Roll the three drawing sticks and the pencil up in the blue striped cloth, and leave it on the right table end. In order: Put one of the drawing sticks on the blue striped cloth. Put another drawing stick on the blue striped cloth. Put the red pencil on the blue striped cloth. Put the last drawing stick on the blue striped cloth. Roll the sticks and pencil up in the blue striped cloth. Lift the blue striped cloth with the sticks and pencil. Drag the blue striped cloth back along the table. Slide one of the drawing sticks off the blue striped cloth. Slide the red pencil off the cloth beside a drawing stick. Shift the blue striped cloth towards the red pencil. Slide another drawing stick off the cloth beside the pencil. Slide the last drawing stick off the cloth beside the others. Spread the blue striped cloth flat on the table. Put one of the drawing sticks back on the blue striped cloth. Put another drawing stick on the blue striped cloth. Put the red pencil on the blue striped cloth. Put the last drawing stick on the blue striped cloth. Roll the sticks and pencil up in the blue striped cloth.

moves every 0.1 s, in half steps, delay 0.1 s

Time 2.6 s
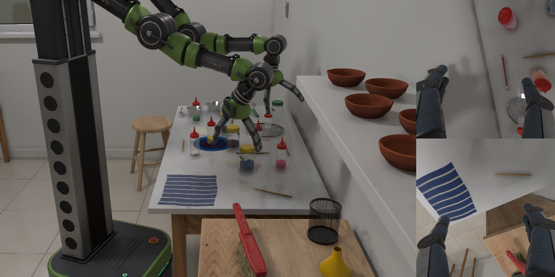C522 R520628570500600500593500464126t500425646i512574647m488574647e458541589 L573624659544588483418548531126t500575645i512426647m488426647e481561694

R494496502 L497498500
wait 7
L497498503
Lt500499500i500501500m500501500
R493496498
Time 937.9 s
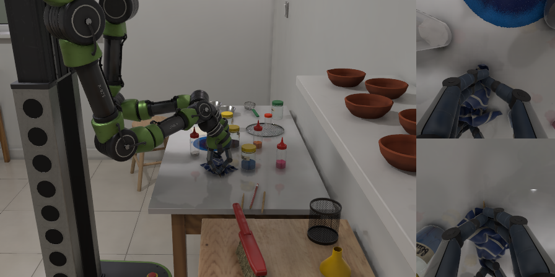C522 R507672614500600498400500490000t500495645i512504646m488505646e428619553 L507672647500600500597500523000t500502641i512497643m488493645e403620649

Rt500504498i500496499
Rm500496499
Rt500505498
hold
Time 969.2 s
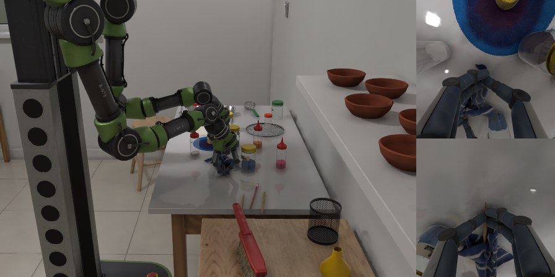C522 R513674614500600501401500484000t500492643i512508645m488508645e431618554 L509666660500600500592500538000t500502641i512497643m488493645e407620647

L502492512500496500500
L499494508500496500500
L499496506
hold
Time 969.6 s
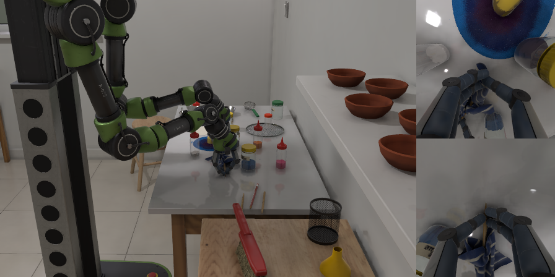C522 R513674614500600501401500484000t500492643i512508645m488508645e431618554 L509665662500600500591500541000t500502641i512497643m488493645e408621647

L500498503
hold
hold
hold
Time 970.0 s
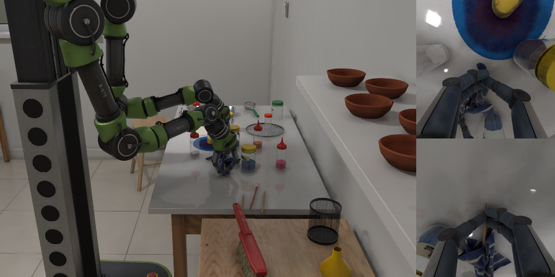C522 R513674614500600501401500485000t500492643i512508645m488508645e431618554 L510665663500600500591500541000t500502641i512497643m488493645e408621647

hold
hold
hold
hold
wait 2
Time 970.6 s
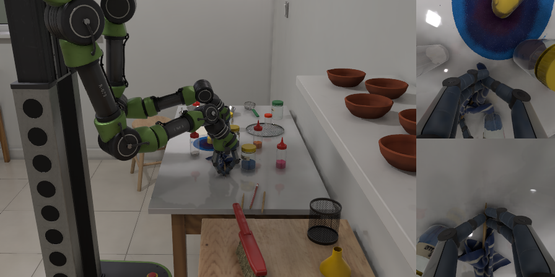C522 R513674614500600501401500485000t500492643i512508645m488508645e431618554 L510665663500600500591500541000t500502641i512497643m488493645e408621647

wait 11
R497506497503500500500
R497506497508500501500
R496506495513500500500
R496506495513500500500t500501500i500499500
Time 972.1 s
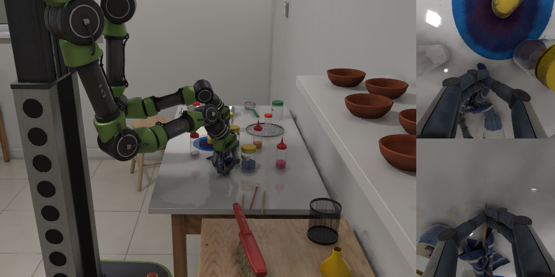C522 R513673614500600504401501485000t500492643i512508645m488508645e430618553 L510665663500600500591500541000t500502641i512497643m488493645e408621647

R497506497510500500500
Ri500500501
hold
hold
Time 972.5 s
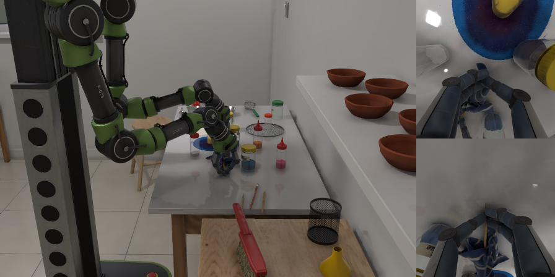C522 R513673614500600509401502485000t500492643i512507644m488508645e429619551 L509664663500600500591500541000t500502641i512497643m488493645e408621647

hold
Rm500499500
hold
hold
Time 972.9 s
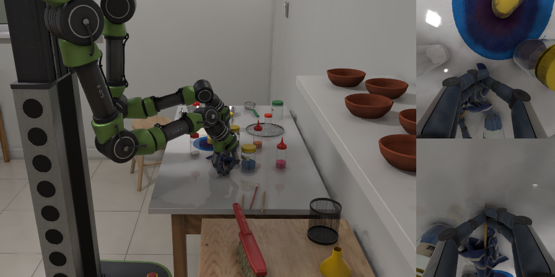C522 R513673614500600509401502485000t500492643i512507644m488508645e429619551 L509665663500600500591500541000t500502641i512497643m488493645e408621647

hold
Ri500500501
L497498500500498500500
L497496503
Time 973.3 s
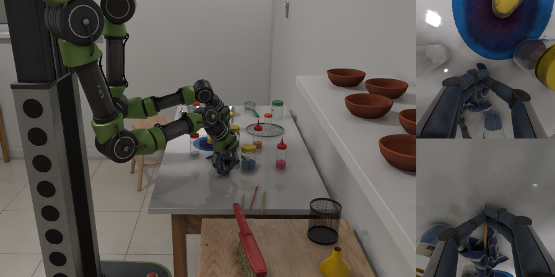C522 R513673614500600509401502485000t500492643i512507644m488508645e429619551 L509665663500600500591500541000t500502641i512497643m488493645e408621647

L497494505
L495494509500498500500
L495494509500496500500
L493492511
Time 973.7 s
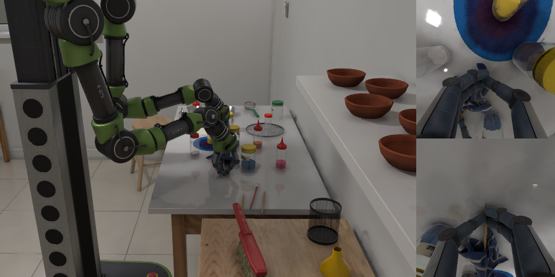C522 R513673614500600509401502485000t500492643i512507644m488508645e429619551 L509664664500600499591500542000t500502641i512497643m488493645e408621646

Rt500501500i500499501m500499500 L495492509502496499500
Rt500502499m500498499 L493492511
Rt500503499i500498500 L493492511500496500500
Rt500504499i500498500m500497499 L493490511
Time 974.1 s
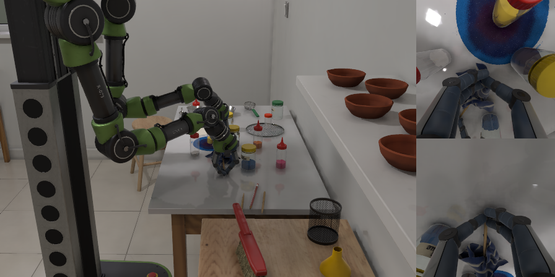C522 R513673614500600509401502485000t500493643i512506644m488506645e429619551 L508663666501600500590499544000t500502641i512497643m488493645e408621646

Rt500504499i500498500 L495490509501496502500
Rt500504498i500497500m500497499 L495490507
R499500498t500505498i500496500m500496499 L500502497500500500500
Ri500496499m500495498 L501504494
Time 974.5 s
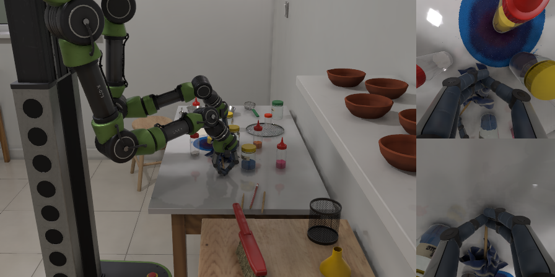C522 R513674614500600509401502485000t500496642i512505643m488505644e429619551 L507661667500600500589500546000t500502641i512497643m488493645e408621646

Rt500506497i500495499m500495498
R499500498t500507497i500494498m500494498
Rt500508496i500494498
Rt500508496i500493498m500493497
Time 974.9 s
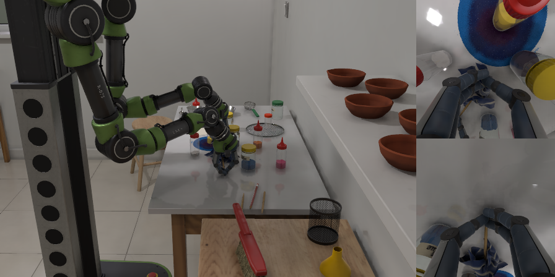C522 R513673614500600509401501485000t500496642i512504644m488504644e429619551 L508662667500600500589500545000t500502641i512497643m488493645e408621646

Rt500509495i500493497
Rt500510495i500492497m500492496
Rt500508496i500494497m500493497
R499496498t500501499i500500499m500500499
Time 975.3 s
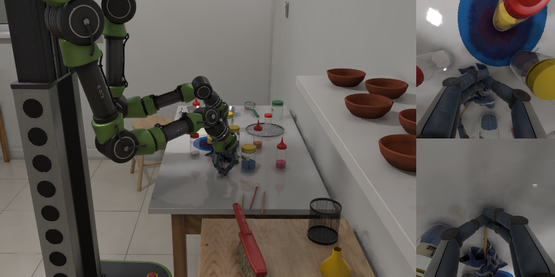C522 R513673614500600509401501485000t500497642i512503644m488503644e429619551 L508662667500600500589500545000t500502641i512497643m488493645e408621646

R499492498t500491503i500509502m500508502
R497488500t500487503i500512502m500511502
R497490500i500510502m500510502
hold
